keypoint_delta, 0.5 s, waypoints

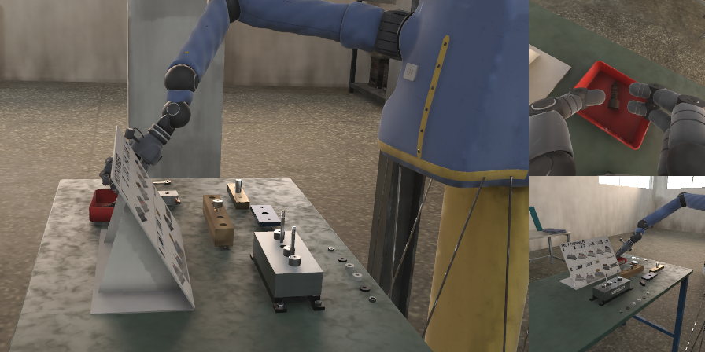R -369 542 1615, -58 74 -35, -59 -8 81, 34, tips 0 -29 158, 15 27 161, -15 28 160. Base. Camera 604, 2 29 96, 100 -5 0

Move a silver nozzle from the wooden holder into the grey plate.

R524445522499503507522520509t500504500i500498499m500499500 B500500500
